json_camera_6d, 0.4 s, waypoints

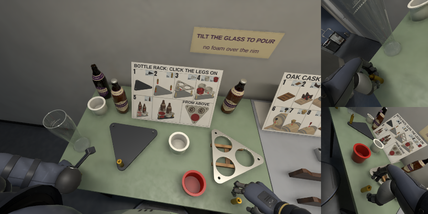R 291 331 554, 0 58 81, -52 -69 50, 42, tips 15 18 125, 24 75 125, 6 75 125, -10 40 66, -21 39 60. L -355 276 657, 1 58 81, 87 39 -29, 13, tips 16 -34 123, 23 -61 125, 6 -63 125, -10 -40 63, -21 -39 56. Base. Head 9 54. Camera 1599, 0 -58 -81
{"right": {"position": [0.291, 0.331, 0.554], "rotation": [-0.853, 0.424, -0.304, -0.522, -0.694, 0.496], "gripper": 0.042, "thumb": [0.015, 0.018, 0.125], "index": [0.024, 0.075, 0.125], "middle": [0.006, 0.075, 0.125], "ring": [-0.010, 0.040, 0.066], "little": [-0.021, 0.039, 0.060]}, "left": {"position": [-0.355, 0.276, 0.657], "rotation": [0.486, -0.713, 0.505, 0.874, 0.392, -0.286], "gripper": 0.013, "thumb": [0.016, -0.034, 0.123], "index": [0.023, -0.061, 0.125], "middle": [0.006, -0.063, 0.125], "ring": [-0.010, -0.040, 0.063], "little": [-0.021, -0.039, 0.056]}, "base": [0.000, 0.000, 0.000], "head": [0.154, 0.950]}

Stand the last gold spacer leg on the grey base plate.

{"right": {"position": [0.291, 0.332, 0.557], "rotation": [-0.853, 0.424, -0.304, -0.522, -0.695, 0.496], "gripper": 0.042, "thumb": [0.015, 0.018, 0.125], "index": [0.024, 0.075, 0.125], "middle": [0.006, 0.075, 0.125], "ring": [-0.010, 0.040, 0.064], "little": [-0.021, 0.039, 0.060]}, "left": {"position": [-0.355, 0.274, 0.652], "rotation": [0.479, -0.714, 0.511, 0.878, 0.391, -0.276], "gripper": 0.000, "thumb": [0.016, -0.045, 0.120], "index": [0.022, -0.056, 0.123], "middle": [0.006, -0.055, 0.122], "ring": [-0.010, -0.040, 0.059], "little": [-0.021, -0.039, 0.054]}, "base": [0.000, 0.000, 0.000], "head": [0.146, 0.948]}
